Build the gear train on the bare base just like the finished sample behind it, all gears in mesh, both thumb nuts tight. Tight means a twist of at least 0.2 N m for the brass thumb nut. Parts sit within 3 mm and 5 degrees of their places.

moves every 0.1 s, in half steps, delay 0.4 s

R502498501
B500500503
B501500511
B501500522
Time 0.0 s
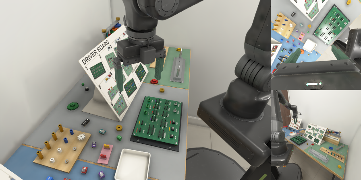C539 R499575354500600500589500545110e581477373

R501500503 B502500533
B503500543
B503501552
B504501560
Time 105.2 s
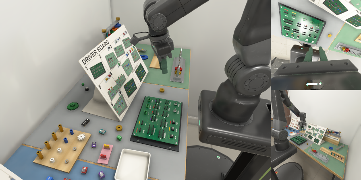C539 R521593395524597508470499595022e575475378

R424502385501474498500
R413502400
R404502425
R398502453
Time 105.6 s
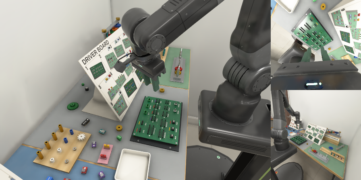C539 R507593368522595520432500574033e565478368

R390502488
R383502518
R381502547
R383502568
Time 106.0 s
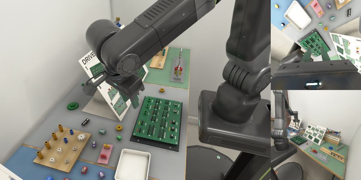C539 R490593352521595522429500571033e553483359

R387500582
R390500588
R396506587
R403512582
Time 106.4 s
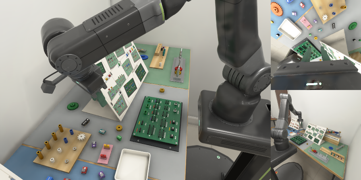C539 R465593357521595521429500571033e536493357

R417530569
R433550557
R452570542
R469582528
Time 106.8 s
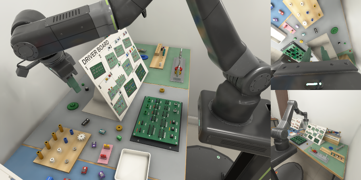C539 R439595377521595521429500571033e514509365

R484580516
R493570508
R499550502
R502536501
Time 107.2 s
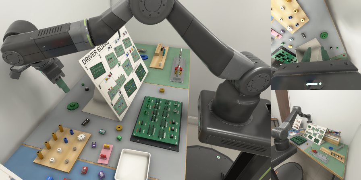C539 R427609387521595521429500571033e502524369

R502522501
R502514501
hold
hold
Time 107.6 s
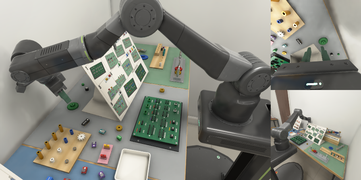C539 R426620388521595521429500571033e499529369

hold
hold
hold
R504498502
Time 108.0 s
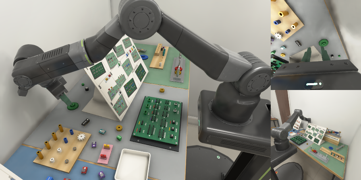C539 R426623388521595521429500571033e499531369

R505498503
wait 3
R501498503
R501500507500498500500
R503502511
R502504513501496498500
R500504512
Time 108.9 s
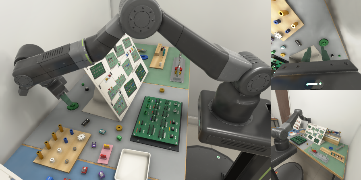C539 R426623388521595521429500571033e499530369

R500504512501496498500
R502502513503496499500
R502504513504496497500
R502504513502494496500
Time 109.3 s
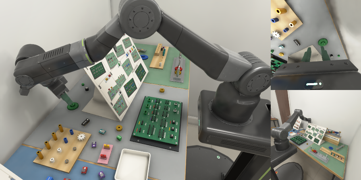C539 R426624390521595522428500569033e498531370

R502506513501494498500
R503504511503494499500
R501504510504494497500
R500504512504494497500
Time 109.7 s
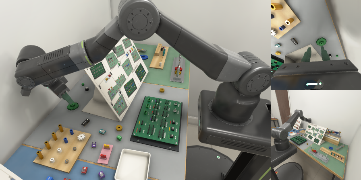C539 R426624392522595524426500567033e498532370

R500504512504494497500
R502504513504492497500
R503506511504492497500
R503506511504492497500
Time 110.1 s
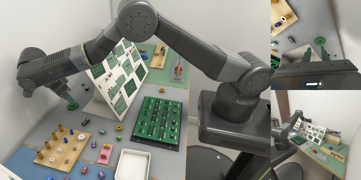C539 R426626394523594527423500563033e497534371

R501506510505492496500
R500506512506492497500
R501506510505490498500
R501506510504490497500
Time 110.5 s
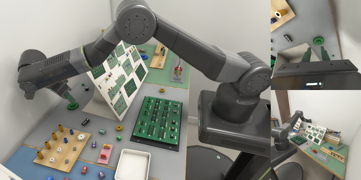C539 R426628397523592531419500559033e496535371

R501506510504490497500
R501508510506490497500
R502508508506490497500
R501508507505492498500
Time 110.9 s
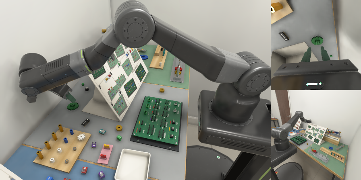C539 R425629399523591535416500554033e495537370

R501508507505492498500
R502508505505492498500
R503508504504492497500
R501508503503494499500
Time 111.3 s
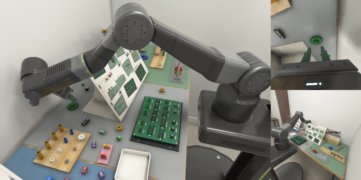C539 R425631401522588541412501547033e494539370

R502510501
R502510501
R502510501
R502510501
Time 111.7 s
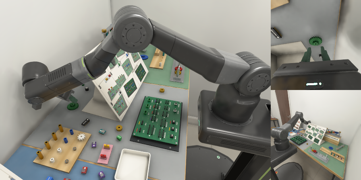C539 R425633402521587545409500542033e494540369

R502510501
R502508501
R502508501
hold
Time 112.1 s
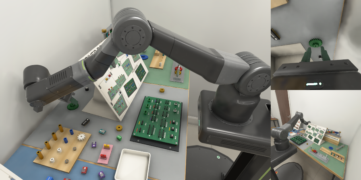C539 R425636402521586546409500542033e494541369

hold
hold
hold
hold
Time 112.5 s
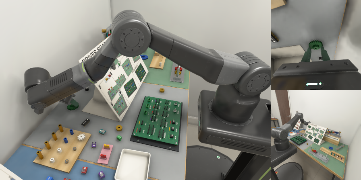C539 R425638402521586546409500542033e493543369

R504498502500500500467
hold
R502498501
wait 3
R502492501
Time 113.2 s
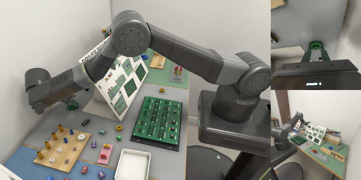C539 R425638402521586546409500542022e493543369

R502476501
R501454494
R499430477
R497416460
R495418443
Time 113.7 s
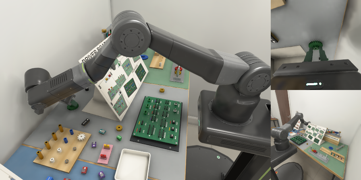C539 R425637402521586546409500542022e493542369

R502428433
R520442429
R545452434
R578464436
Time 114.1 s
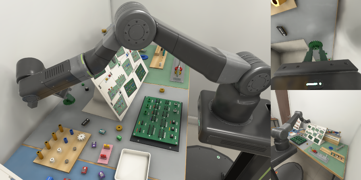C539 R424622395521586546409500541022e497535365

R602472435
R616482438
R619490444
R622492448
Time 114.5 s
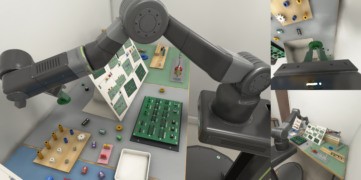C539 R430611380521586546409500541022e505523357

R625492454
R629492468
R631492490
R631492515
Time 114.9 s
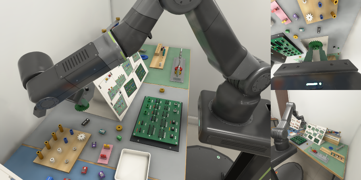C539 R455608367520586546409499541022e522506352

R625494539498508499500
R617494562498530499500
R609496580501554498500
R600496593501570498500
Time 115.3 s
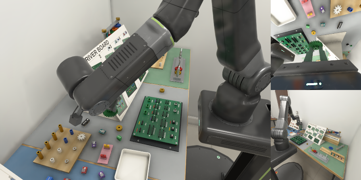C539 R479606362520586546409499541022e535495351

R590498597501578498500
R587498595500586500500
R583498591500590500500
R577496588501592498500
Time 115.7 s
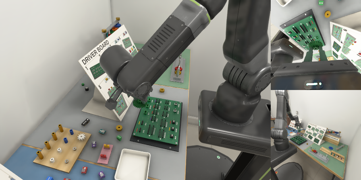C539 R504605374529587541419500559022e547486359

R569496586501592498500
R563498585500592500500
R559498584500592500500
R553498586501592498500
